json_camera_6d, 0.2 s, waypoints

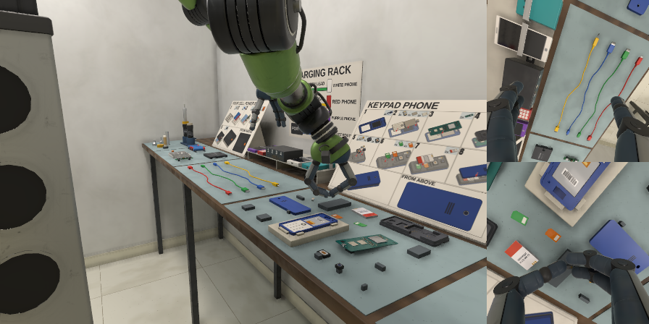R 209 85 730, 3 98 22, -95 -4 30, 2, tips 0 -10 130, 12 6 130, -12 12 132. L 85 -132 1043, 2 98 21, -74 16 -66, 126, tips 0 75 145, 12 -74 147, -12 -74 147. Base. Camera 280, -2 -98 -21
{"right": {"position": [0.209, 0.085, 0.730], "rotation": [-0.303, 0.217, -0.928, -0.953, -0.043, 0.301], "gripper": 0.002, "thumb": [0.000, -0.010, 0.130], "index": [0.012, 0.006, 0.130], "middle": [-0.012, 0.012, 0.132]}, "left": {"position": [0.085, -0.132, 1.043], "rotation": [0.676, 0.140, -0.724, -0.737, 0.157, -0.658], "gripper": 0.126, "thumb": [0.000, 0.075, 0.145], "index": [0.012, -0.074, 0.147], "middle": [-0.012, -0.074, 0.147]}, "base": [0.000, 0.000, 0.000]}

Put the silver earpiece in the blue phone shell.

{"right": {"position": [0.203, 0.088, 0.715], "rotation": [-0.432, 0.204, -0.878, -0.902, -0.075, 0.426], "gripper": 0.000, "thumb": [0.000, -0.007, 0.128], "index": [0.012, 0.006, 0.130], "middle": [-0.012, 0.007, 0.129]}, "left": {"position": [0.086, -0.132, 1.044], "rotation": [0.676, 0.140, -0.724, -0.737, 0.157, -0.658], "gripper": 0.126, "thumb": [0.000, 0.075, 0.145], "index": [0.012, -0.074, 0.147], "middle": [-0.012, -0.074, 0.147]}, "base": [0.000, 0.000, 0.000]}
